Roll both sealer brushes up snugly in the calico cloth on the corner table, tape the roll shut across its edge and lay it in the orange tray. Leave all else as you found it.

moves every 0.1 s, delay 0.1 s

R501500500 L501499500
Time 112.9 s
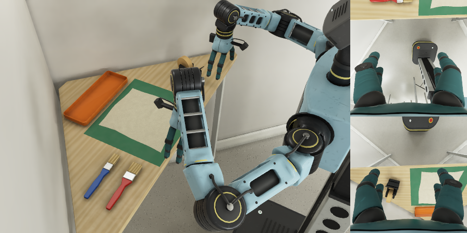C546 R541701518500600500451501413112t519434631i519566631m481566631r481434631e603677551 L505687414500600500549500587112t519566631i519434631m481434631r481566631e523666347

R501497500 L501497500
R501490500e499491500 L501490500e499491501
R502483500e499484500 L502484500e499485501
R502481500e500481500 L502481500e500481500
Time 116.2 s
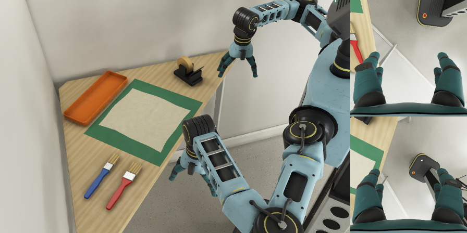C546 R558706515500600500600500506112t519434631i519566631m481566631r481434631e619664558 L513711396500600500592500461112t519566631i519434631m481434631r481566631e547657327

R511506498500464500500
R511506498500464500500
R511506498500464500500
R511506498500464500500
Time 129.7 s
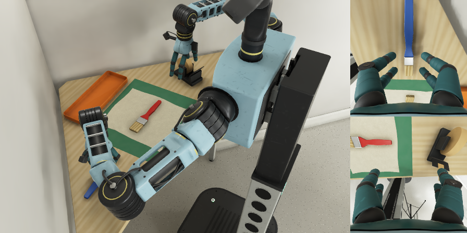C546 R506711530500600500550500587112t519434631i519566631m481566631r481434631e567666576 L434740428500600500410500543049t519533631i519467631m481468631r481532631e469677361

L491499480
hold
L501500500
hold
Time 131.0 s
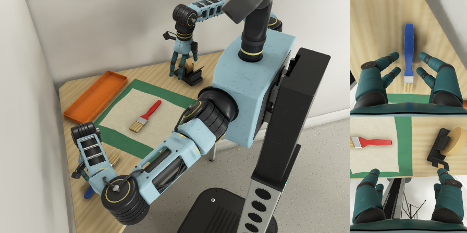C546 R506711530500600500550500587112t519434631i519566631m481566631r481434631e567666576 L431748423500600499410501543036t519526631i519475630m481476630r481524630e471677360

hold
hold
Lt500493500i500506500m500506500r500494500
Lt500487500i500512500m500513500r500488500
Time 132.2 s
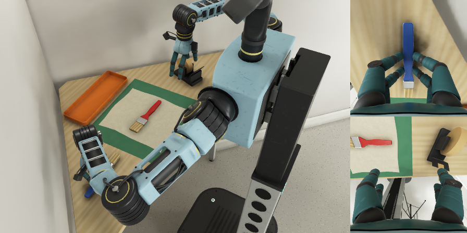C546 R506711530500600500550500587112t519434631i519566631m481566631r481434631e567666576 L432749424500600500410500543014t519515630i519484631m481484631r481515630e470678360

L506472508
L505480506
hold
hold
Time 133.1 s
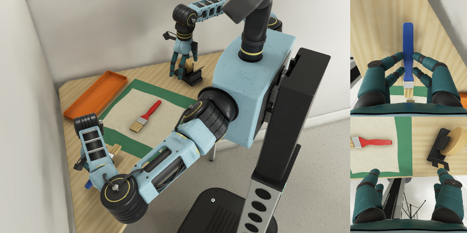C546 R506711530500600500550500587112t519434631i519566631m481566631r481434631e567666576 L434742427500600500411500547014t519514630i519484631m481484631r481515630e469677361

R503509498t500509503i500485504m500485504r500515504 L520498540500545500500
R503509498500500501500t500500498i500502497m500502497r500498497 L521498540501546500500
R503508497i500503497m500503497r500497497 L521498540501546500500
R502508497t500498497i500505496m500505496r500495496 L521499539501546500500
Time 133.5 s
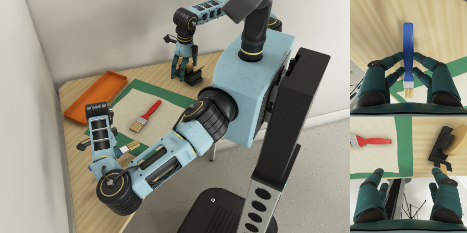C546 R507714529500600500550500587096t519442634i519554635m481554635r481446635e567668576 L440741441500600500448500585014t519514630i519484631m481484631r481515630e465683369

R502508497t500502499i500500498m500500498r500500498 L520499540501545500500
R502509497t500504499i500497499m500497499r500503499 L520499540500545500500
R503509497t500505500i500495500m500495500r500505500 L520498540500546500500
R503509497501500501500t500505500i500495500m500495500r500505500 L521498540500546500500
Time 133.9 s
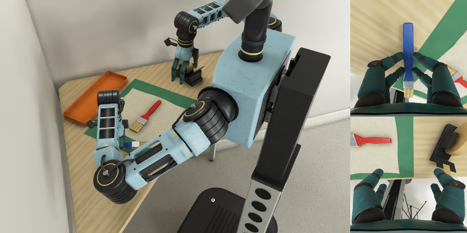C546 R507717528499600500550500587099t519442631i519558631m481558631r481442631e567669576 L447741455500600500501500600014t519514630i519484631m481484631r481515630e461688380

R503508497t500505501i500491501m500491501r500509501 L521498540501546500500
R503508497t500504500i500496500m500496500r500505500 L521498539501545500500
R502508497t500507501i500490501m500490501r500510501 L520498539501545500500
R502509497t500503500i500498500m500498500r500502500 L520499539501545500500
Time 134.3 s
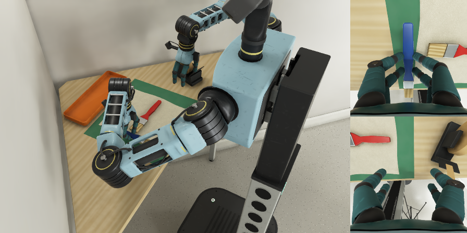C546 R508720528498600501550500587086t519448631i519551631m481551631r481450631e567670576 L454741470500600500555500584014t519514630i519484631m481484631r481515630e457690394

R502508497500500501500t500505500i500492500m500492500r500508500 L520499540501546500500
R503508497t500512500i500481499m500481499r500519499 L520498539501546500500
R503508497t500503499i500497499m500497499r500503499 L520498539501546500500
R502509497t500504500i500495500m500495500r500505500 L521498539501546500500
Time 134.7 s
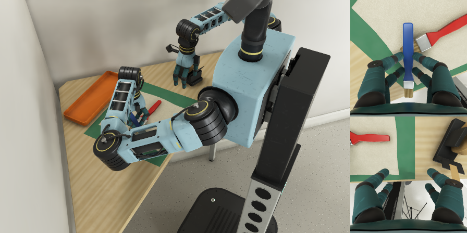C546 R509724527498600501550500587064t519458632i519538632m481538632r481462632e568672576 L462741486500600500594500535014t519514630i519484631m481484631r481515630e456689412

R502509496t500499500i500505500m500505500r500495500 L521498539500546500500
R502508496 L520498539501546501500
R502508496i500500499m500500499r500499500 L519500537501544500500
R502508496500500501500t500504499i500493499m500493499r500507499 L516506530501536500500
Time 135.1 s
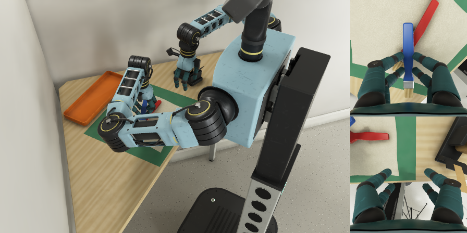C546 R509727526498600501550500587066t519458632i519540631m481540631r481460631e568673576 L468740498500600499599500486014t519514630i519484631m481484631r481515630e457687423

R502508496i500497500m500497500r500503500 L512513521501526500500
R502508496501500501500t500500499r500501500 L507519512501514500500t500490496m500519491
R502508496t500506500i500490499m500490499r500509499 L503522504t500492497i500515494m500515494r500486494
R502508496t500504500i500498500m500498500r500502500 L501516500501502500500t500497499i500505498m500505498r500495498
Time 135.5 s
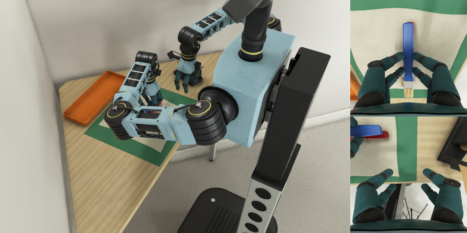C546 R510730525497600502550500587059t519461631i519537631m481537631r481463631e568674576 L472744508500600499588500452014t519515630i519484631m481485631r481515630e460687432

R502508496t500508500i500491499m500491499r500510499 Lt500501500i500499500m500499500r500501500
R502508497t500503500i500501500m500501500r500500501 Lt500503500i500497500m500497500r500503500
R502509497500500501500t500505500i500490499m500490499r500509499 L500497498t500505500i500495500m500495500r500505500
R502509497t500502500i500500501m500500501r500499500 L500484494500497501500t500513500i500487500m500487500r500513500
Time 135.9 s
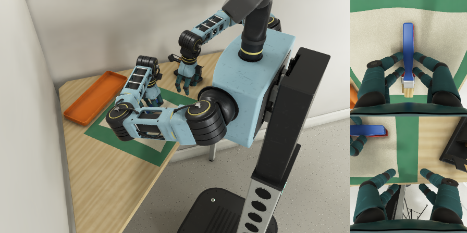C546 R510733524497600502550500587047t519468631i519530631m481530630r481470631e568675575 L473748508500600500587500450018t519517630i519482631m481483631r481517631e461688432

R502508496t500505499i500492499m500492499r500509498 L501471489500493501500i500490500m500489500r500511500
R501507495t500502501i500501501m500501501r500499501 L502472477501482501500t500508500
R501507495t500505500i500492499m500492499r500508499 L502482466502470501500m500497500r500503500
R500507494501500501500t500502501i500500501m500500501r500499501 L501493457503461501500
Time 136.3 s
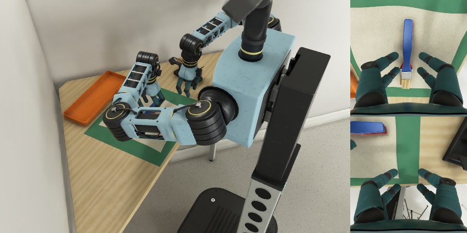C546 R511736523496600502550500587038t519472630i519526630m481526630r481475630e568677575 L473741505499600501591501458041t519529631i519472631m481472631r481528631e459686429

R499507493t500506499i500491498m500491498r500509498 L502498453503458501500e495512455
R497508490502500503500t500501500i500503500m500503500r500498500 L502499451503458502500e498512454
R495511486503500505500 L503501452503458502500i500501500m500502500r500499500
R493511482504500506500t500498500i500505501m500505501r500495501 L505503455503457502500i500500501m500501500r500500501
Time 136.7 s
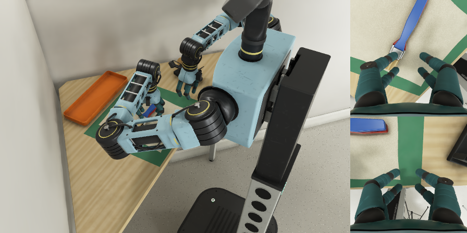C546 R510739521495600503550500587029t519476631i519521630m481521630r481479630e566678574 L473739489496600504600504504042t519529631i519471631m481471631r481529631e456689413

R491511480504500507500 L509507460504457502500i500500501r500500501
R490510479504500507500 L511510468506458503500t500496500i500506499m500506499r500494499
R490510479503500507500 L514513475509459504500t500497501i500503500m500502500r500497500
R489509479503500507500 L516515481510460505500t500497500i500507499m500506499r500493499
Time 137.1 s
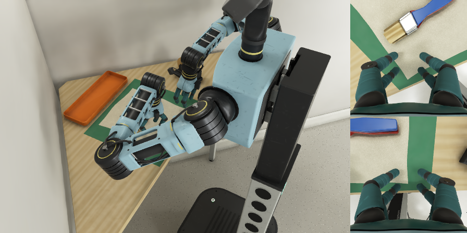C546 R506744514486599508550500587036t519474631i519526631m481526631r481474631e558684570 L476742474489599507581504559038t519527631i519473631m481474631r481527631e459694397

R490509480504500507500 L517515485510463506500t500501500i500501500m500500501r500499500
R494506486 L513511491507474504500t500499500i500499500m500499500r500501500
R497503492 L508505496504487502500t500500501
R500500498 L503501499t500499500
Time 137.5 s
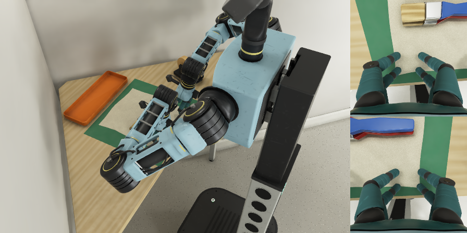C546 R503746508480597512550500587036t519474631i519526631m481526631r481474631e553687567 L480746470480597512553501585034t519527631i519476631m481475631r481524631e462698393

Lm500499500
hold
R501500499 L501500499
R500505498 L503505498
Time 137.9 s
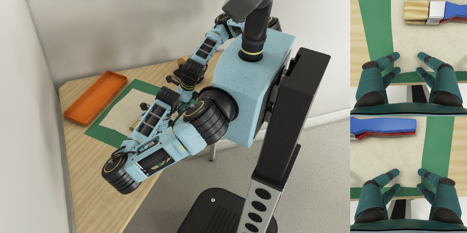C546 R503747508479597512550500587036t519474631i519526631m481526631r481474631e553688567 L481747470479597512550500587035t519526631i519474631m481474631r481525631e463699393

R499510497 L504510498
R499513497 L504513498
R499511498 L503511499
R500507499 L501507499
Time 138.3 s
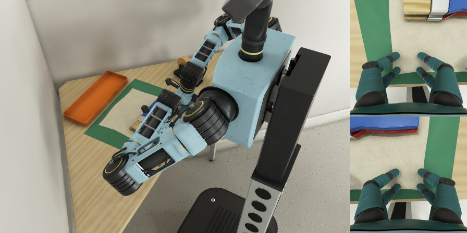C546 R502750507479597512550500587036t519474631i519526631m481526631r481474631e552689566 L482750469479597512550500587035t519526631i519474631m481474631r481525631e463699393

hold
L501501499
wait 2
R501501500 Lr500501500
R501500500t500504500i500495500m500496500r500504500 L501500500t500495500i500505500m500504500r500496500
R500500499
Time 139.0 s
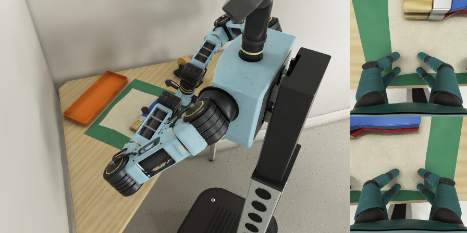C546 R502751507479597512550500587036t519474631i519526631m481526631r481474631e552689566 L482751469479597512550500587035t519525631i519474631m481474631r481526631e464700392

R500500498t500504500i500495500 L502500501
R499500497t500504500i500495500m500496500r500504500 L503500502t500495500i500505500m500504500r500496500
R499500497t500504500i500495500m500496500r500504500 L503500502i500504500m500504500r500496500
R499500497t500504500i500495500m500496500r500504500 L503500503t500496500i500504500m500504500r500496500
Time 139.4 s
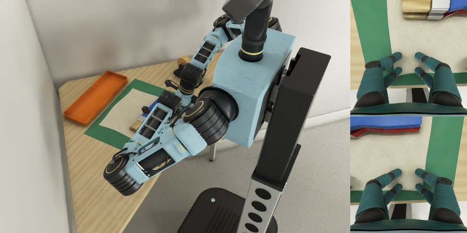C546 R502751507479597512550500587024t519479631i519520631m481522631r481478631e552690566 L482751470479597512550500587023t519519631i519480631m481478631r481522631e464700393

R499500497t500504500i500495500m500496500r500504500 Lt500496500i500504500m500504500r500496500
R499500496t500504500i500495500m500496500r500504500 L502500502t500496500i500504500m500504500r500496500
R499500496t500504500i500495500m500496500r500504500 L502500502t500496500i500504500m500504500r500496500
R499500496t500504500i500495500m500501500r500504500 L502500503t500496500i500504500m500501500r500496500
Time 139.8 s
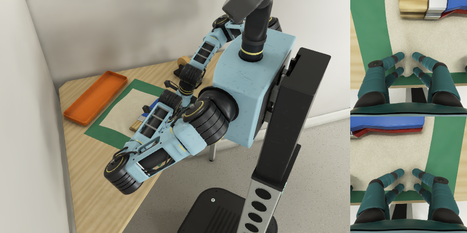C546 R501751506479597512550500587014t519484631i519514631m481519631r481483631e550690565 L483751471479597512550500587013t519514631i519485631m481482631r481517631e464700394

R499500497t500504500i500495500r500504500 L502500503t500496500i500504500m500498500r500496500
R499500497t500504500i500495500r500504500 L502500502t500496500i500504500r500496500
R499500497t500504500i500495500r500504500 L503500502t500495500i500504500r500496500
R499500497t500504500i500495500r500504500 L503500502t500495500i500504500r500501500
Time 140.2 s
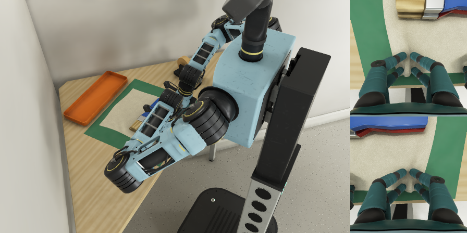C546 R500751505479597512550500587004t519489631i519509631m481520631r481487631e549690564 L483751472479597512550500587004t519509631i519489631m481481631r481513631e464701396

R499500497t500504500i500495500r500504500e496498500 L502500502t500495500i500504500
Rt500504500i500495500m500501500r500504500 L502500502t500495500i500499500
Rt500504500i500495499r500498500 L501500501t500495500i500499500
Rt500505500i500494499 Lt500499499i500503499m500502500r500499500
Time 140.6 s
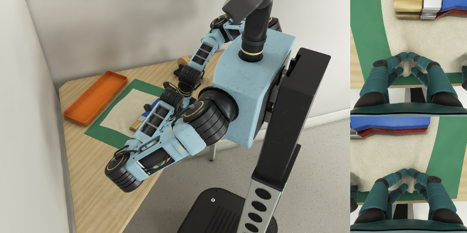C546 R500751504479597512550500587000t519492631i519506632m481521631r481491631e548690564 L484751473479597512550500587000t519504631i519490631m481480631r481514631e464701397

Rt500506499 Lt500497498i500508498m500506499r500495499
Rt500507499 Lr500494499
Rt500505497i500492496m500496499r500504499 Li500507498
Rt500505497i500490495m500495499r500506498
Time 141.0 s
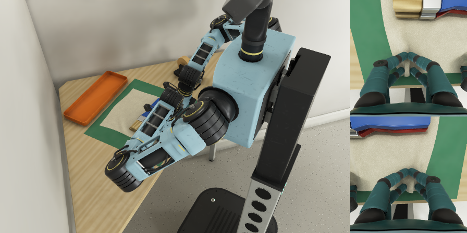C546 R500751504479597512550500587000t519494632i519506633m481521631r481489631e548690564 L484751473479597512550500587000t519504631i519492631m481485630r481510630e464702397

R501500499t500505497m500494499
Rr500504499
Ri500491496m500498500
Lt500496499
Rt500507497i500489495m500498499r500503499 Lt500495498i500509497m500503499r500497499
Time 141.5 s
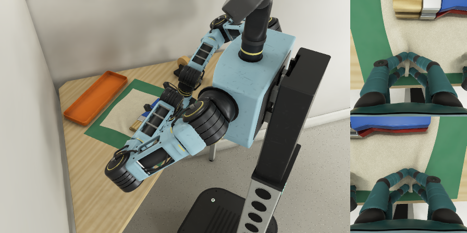C546 R500751504479597512550500587000t519494632i519505632m481515630r481494629e548690564 L484751473479597512550500587000t519504631i519492631m481486630r481508630e464702397

Rt500508497i500488495m500497499r500503499 Lt500494497i500510496m500504498r500496498
Rm500497499r500503499 Lt500493497
Ri500487494 Li500510496m500503499
R500499500i500487494 L500498500
R497495502m500498499r500502499 L497494502
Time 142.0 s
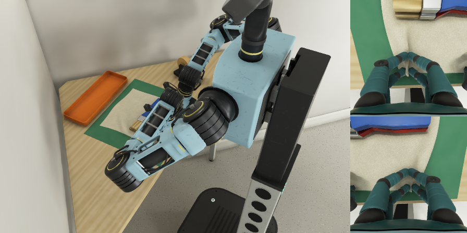C546 R500751504479597512550500587000t519494632i519505633m481514629r481496628e548690564 L484751473479597512550500587000t519504631i519492632m481488629r481506629e464702397

R494490504 L495490503
R492487505 L493488504
R492487505 L492487505
R492487505 L491487505
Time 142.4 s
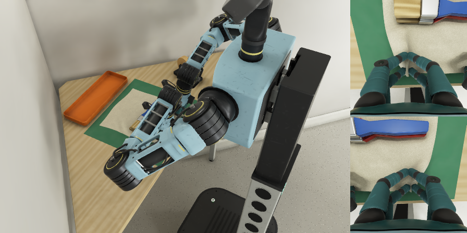C546 R498748505479597512550500587000t519494632i519505633m481513629r481497628e547688564 L482748474479597512550500587000t519504631i519492632m481489629r481506629e463700398

R493489504 L492488504
R496492502 L495492503
hold
hold
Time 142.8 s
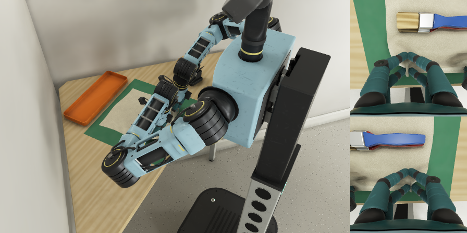C546 R495744506479597512550500587000t519494632i519505633m481513629r481497628e547687565 L479744475479597512550500587000t519504631i519492632m481489629r481506629e462699399

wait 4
L500500499
hold
hold
hold
R490489506 L491490506
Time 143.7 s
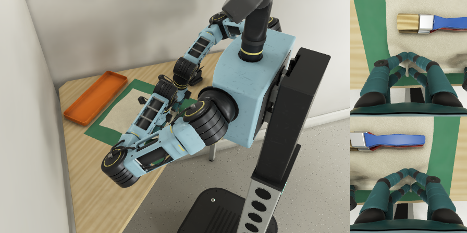C546 R495744506479597512550500587000t519494632i519505633m481513629r481497628e547687565 L479744475479597512550500587000t519504631i519492632m481489629r481506629e462699399

R480479512 L480480512
R471475517 L470475517
R468479519 L466478519
R468486519 L466485519
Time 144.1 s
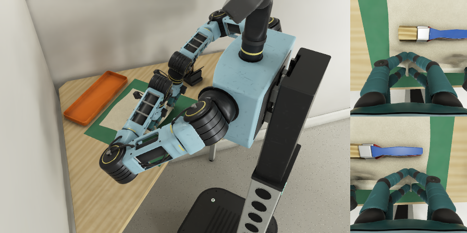C546 R490739510479597512550500587000t519494632i519505633m481513629r481497628e545684565 L473739479480597512550500587000t519504631i519492632m481489629r481506629e460696401

R469493518500500501500 L468491519
R473499515 L472498516
R476504513 L475504514
R479509512 L478509512
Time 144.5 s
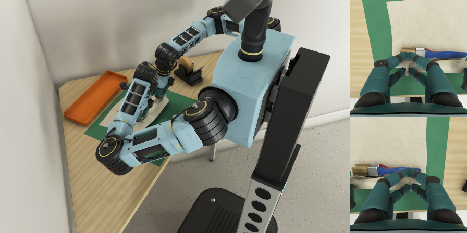C546 R478736516480597512550500587000t519494632i519505633m481513629r481497628e543681565 L461736486480597512550500587000t519504631i519492632m481489629r481506629e458693405

R481512512 L480512511
R483514510 L482514510
R485515509 L484516509
R492511508t500504498i500493496m500499501r500498501 L489512503t500498498i500506497m500501500r500501500
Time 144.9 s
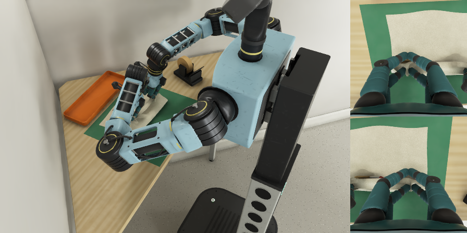C546 R471739520480597512550500587000t519494632i519505633m481513629r481497628e541682563 L453739490480597512550500587000t519504631i519492632m481489629r481506629e458693408

R499506508t500498499i500501498r500494502 L493506497t500505499i500500498m500499501r500504501
R504501507t500487499i500517499m500509502r500482503 L496501493t500518500i500486499m500489502r500516502
R505499506t500487499i500517499m500510502r500481502 L497499492i500485500m500488502r500517502
R504499504t500486500m500509501r500486501 Lt500514500r500513501
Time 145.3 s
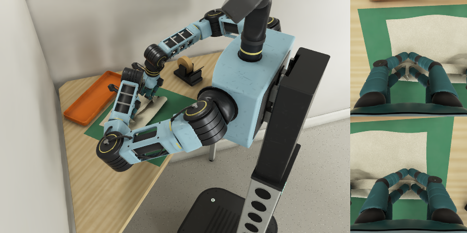C546 R469742523479597512550500587002t519491631i519508632m481514630r481491630e541682563 L450743490479597512550500587003t519510631i519490631m481487630r481511630e458693407

R502498502t500496500i500504499m500502500r500497500 L499498497t500504500i500495500m500496500r500504500
R499492502499500498500t500495500i500504500m500504500r500496500 L498492500499500499500t500504500i500496500m500496500r500503500
R497484503498500497500t500495500i500505500m500504500r500496500 L496484501498499497500t500504500i500496500m500496500r500503500
R496478504498500496500 L495478502497500496500i500496500
